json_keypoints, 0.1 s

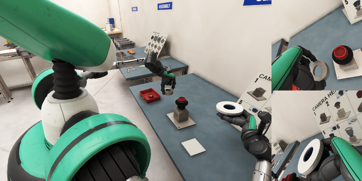R 580 -205 187, 19 97 -18, 98 -20 -8, 68, tips 17 13 125, 25 89 126, 4 103 125, -12 103 122, -28 101 104. L 560 102 180, -1 -1 -100, -100 3 1, 32, tips 15 -14 124, 15 -78 125, 7 -45 62, -10 -43 56, -22 -42 51. Base. Camera 18 -399 596, 47 73 -49, 81 -58 -8
{"right": {"points": [557.5, -320.5, 208.3, 537.2, -195.6, 190.6, 623.1, -213.6, 183.9], "thumb": [17.4, 12.8, 124.5], "index": [25.0, 88.7, 126.3], "middle": [4.0, 103.0, 125.3], "ring": [-12.5, 103.2, 121.7], "little": [-27.6, 100.7, 104.3]}, "left": {"points": [561.0, 103.4, 300.0, 533.4, 103.2, 180.3, 585.9, 101.5, 179.7], "thumb": [14.9, -14.3, 124.3], "index": [15.4, -78.5, 125.3], "middle": [6.6, -45.2, 62.3], "ring": [-9.9, -43.2, 55.7], "little": [-21.9, -41.9, 51.2]}, "base": [0.0, 0.0, 0.000]}

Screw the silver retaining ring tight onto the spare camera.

{"right": {"points": [557.4, -320.7, 208.8, 544.3, -197.3, 190.5, 615.7, -212.2, 184.8], "thumb": [21.7, 42.8, 118.2], "index": [22.7, 65.0, 125.0], "middle": [4.0, 102.6, 125.3], "ring": [-12.5, 103.1, 121.7], "little": [-27.8, 102.2, 103.9]}, "left": {"points": [574.1, 61.4, 306.0, 553.9, 61.7, 186.2, 591.2, 59.2, 185.8], "thumb": [16.1, -34.5, 120.9], "index": [17.1, -59.2, 121.7], "middle": [6.7, -45.2, 62.2], "ring": [-10.1, -42.6, 55.9], "little": [-21.2, -41.0, 51.8]}, "base": [-0.1, -0.1, 0.000]}
